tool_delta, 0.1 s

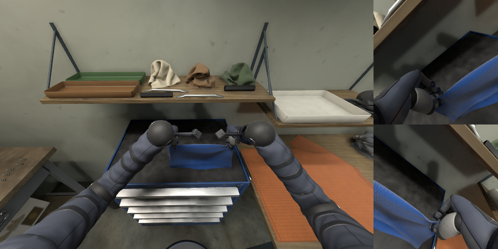R 187 436 362, 0 100 7, 0 -7 100, 0, tips 14 33 124, 17 49 125, 4 47 126, -13 46 121, -28 49 110. L -56 435 360, 0 100 6, 0 6 -100, 0, tips 17 -33 125, 26 -49 125, 3 -48 126, -12 -47 122, -28 -49 110. Base. Head 0 41. Camera 1534, 0 66 75, 100 0 0

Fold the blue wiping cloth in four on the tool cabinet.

R500493474498500500499t504523492i502486494m501493497r500500500l500500500 L500506475503500500499t500477491i494513494m501507497r500500500l500500500
